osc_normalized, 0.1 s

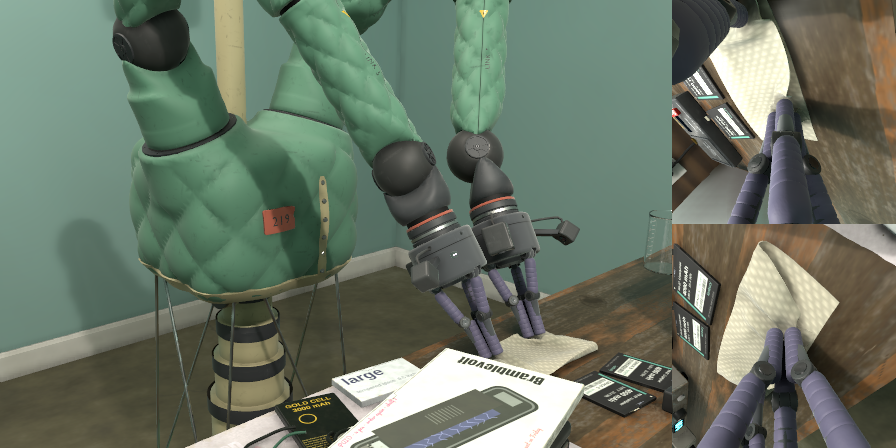R 614 -49 19, 54 9 -84, -44 -82 -37, 3. L 615 39 19, 53 -11 -84, -85 -4 -53, 3. Camera 1071 -686 380, -73 63 -26, 65 76 0

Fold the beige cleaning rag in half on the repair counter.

[-0.003, -0.015, -0.009, -0.025, 0.002, -0.014, 1.00, 0.005, 0.014, -0.007, 0.018, 0.001, -0.006, 1.00]
